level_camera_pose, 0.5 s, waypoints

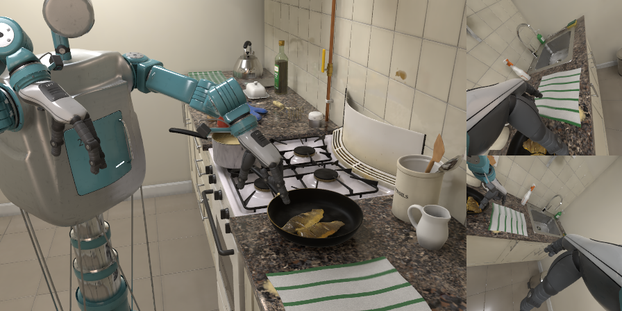R -288 305 690, 0 100 0, 84 0 -55, 96, tips 15 -12 123, 21 106 124, 4 106 125. L 51 463 827, -2 100 -1, -81 -1 58, 72, tips 15 12 123, 16 -106 124, 7 -44 74. Camera 1592, -1 41 91, 100 3 0
R428576422500600500584500445096t500500500i500500500m500500500 L513616457498600499419499558072t500500500i500500500m500500500

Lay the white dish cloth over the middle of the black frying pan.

R427599423500600500584501445096 L512638457498600499419499558072
